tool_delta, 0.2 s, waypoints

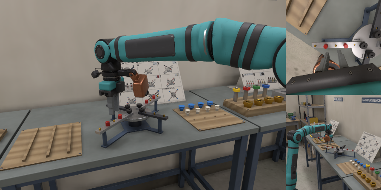R -118 280 696, 0 100 0, 35 0 94, 27. Camera 412, -1 30 95, 100 2 0

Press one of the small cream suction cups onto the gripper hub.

R453562493500500503508
